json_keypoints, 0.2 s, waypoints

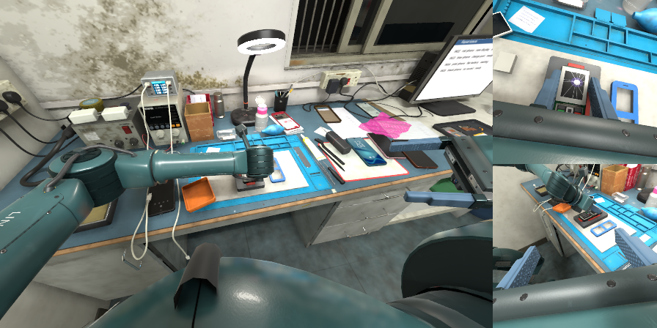R 272 -354 212, 47 81 -34, 88 -46 12, 110. L 521 -96 50, 73 0 -68, 0 -100 0, 41. Camera 109 -16 451, 70 -14 -70, -20 -98 0
{"right": {"points": [215.9, -451.8, 252.9, 215.1, -324.2, 204.4, 329.6, -383.8, 220.0]}, "left": {"points": [432.7, -95.8, 131.1, 520.8, -126.5, 49.7, 520.8, -65.3, 49.6]}}

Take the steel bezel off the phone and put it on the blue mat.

{"right": {"points": [215.9, -451.8, 252.9, 215.1, -324.3, 204.4, 329.6, -383.8, 220.0]}, "left": {"points": [432.7, -94.9, 138.1, 520.6, -121.8, 56.7, 521.0, -69.9, 56.6]}}
